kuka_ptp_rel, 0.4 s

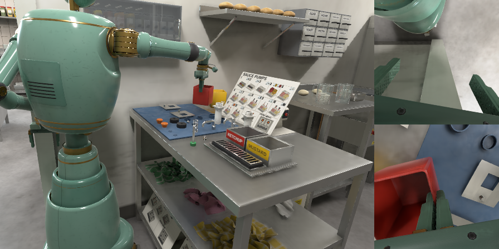R joints 89 44 -86 50 120 -104 -47, 585 -441 988, 0 0 -100, -100 8 0, 3. L joints -50 -6 7 125 25 -81 45, 70 262 711, 1 2 -100, -53 85 1, 110. Torso joints 368. Base. Camera -906 -783 1271, 91 26 -32, 29 -96 5

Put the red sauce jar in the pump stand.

R: PTP_REL {A1 7.10, A2 7.94, A3 -4.49, A4 10.32, A5 5.56, A6 -4.84, A7 14.66}
R: GRIP(0.5)
L: PTP_REL {A1 0.03, A2 -0.01, A3 0.01, A4 0.07, A5 0.05, A6 -0.13, A7 0.03}
